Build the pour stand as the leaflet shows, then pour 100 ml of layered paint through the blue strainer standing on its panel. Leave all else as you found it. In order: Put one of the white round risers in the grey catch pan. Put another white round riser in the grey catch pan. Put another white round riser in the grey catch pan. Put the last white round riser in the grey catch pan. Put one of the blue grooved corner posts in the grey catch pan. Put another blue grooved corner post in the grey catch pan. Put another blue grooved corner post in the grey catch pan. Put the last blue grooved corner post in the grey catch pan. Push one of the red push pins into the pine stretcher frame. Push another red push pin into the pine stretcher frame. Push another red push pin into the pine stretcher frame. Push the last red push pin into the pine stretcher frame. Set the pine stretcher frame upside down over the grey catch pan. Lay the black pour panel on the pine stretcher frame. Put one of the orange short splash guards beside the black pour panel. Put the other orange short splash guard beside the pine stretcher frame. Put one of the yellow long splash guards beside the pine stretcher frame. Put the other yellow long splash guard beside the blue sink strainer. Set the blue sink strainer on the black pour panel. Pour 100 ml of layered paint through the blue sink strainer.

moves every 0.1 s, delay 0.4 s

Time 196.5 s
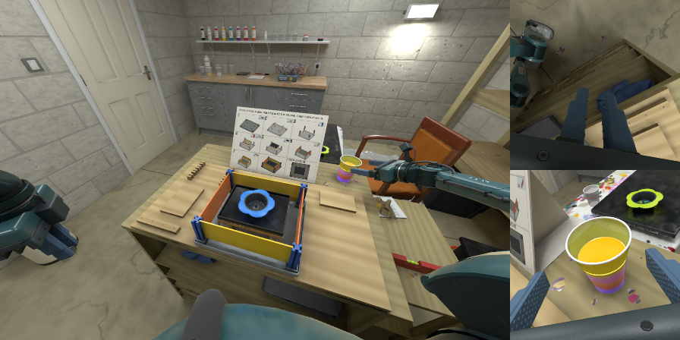C538 R610605391458542580588500547104e625553278 L407587291500600500453500588016e367544229 E487538

R497511510
R494519516
R493524521
R492524522
R491520520
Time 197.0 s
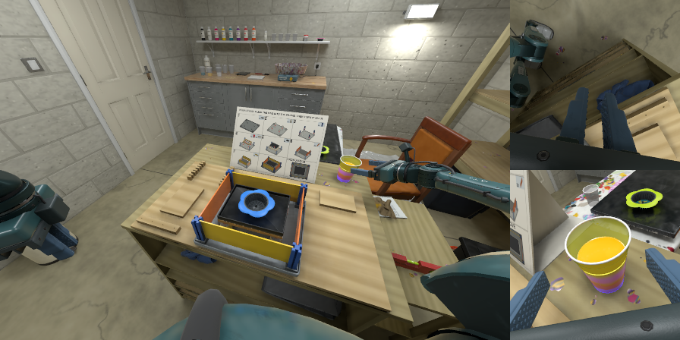C538 R610606392458542580588499547104e625554279 L407587292500600500453500588016e367544229 E487538

R492516517
R493512513
R496507508
R498504505
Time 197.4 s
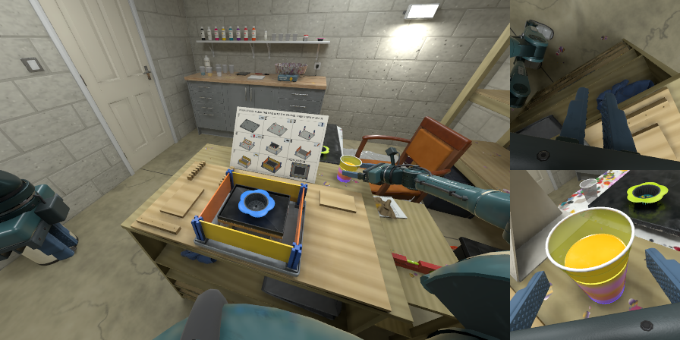C538 R607616400457542580588500547104e617563288 L407587291500600500453500588016e367544229 E487538

hold
hold
hold
R500500500500500500495
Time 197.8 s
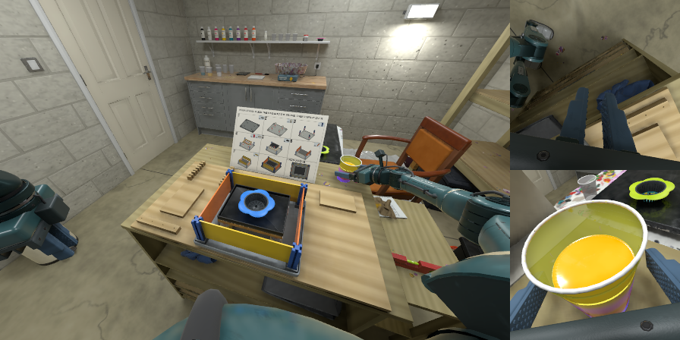C538 R604621406457542580588500547104e610568295 L407587291500600500453500588016e367544229 E487538

R500500500
R500500500500500500495
R500500500500500500495
hold
